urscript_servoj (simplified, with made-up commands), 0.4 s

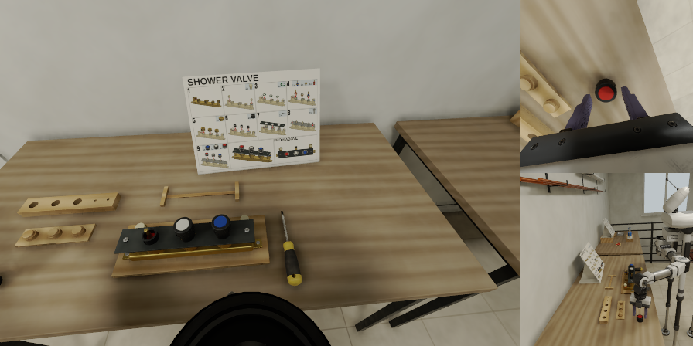R joints -103 91 89 68 89 92 143, 474 591 42, 0 0 -100, -95 32 0, 53. Torso joints 583. Base. Head -6 47. Camera 249 -8 554, 68 -7 -73, -10 -100 0
servoj([-1.7908, 1.5950, 1.5449, 1.1921, 1.5564, 1.6013, 2.4904])
rq_move(132)
set_torso([0.583])
set_base([0.000, 0.000, 0.0000])
set_head([-0.0994, 0.8191])

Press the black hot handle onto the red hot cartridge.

servoj([-1.7927, 1.5658, 1.5666, 1.1959, 1.5748, 1.5708, 2.4891])
set_base([0.000, 0.000, -0.0001])
